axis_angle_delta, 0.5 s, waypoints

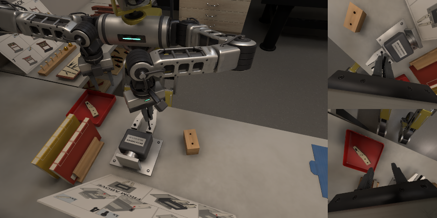R 292 -77 151, 0 -1 -100, -46 89 0, 50. L 426 133 154, 0 -1 -100, 55 -83 1, 4. Base. Camera 773 269 638, -62 -14 -77, -18 98 -4

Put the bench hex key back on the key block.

right position: -0.1 0.0 0.0; rotation: 0.25 -0.97 0.02 0.1; gripper: 5.0
left position: 0.5 3.5 1.3; rotation: 0.00 0.00 1.00 56.2; gripper: 0.0
base: 0.0 0.0 0.0
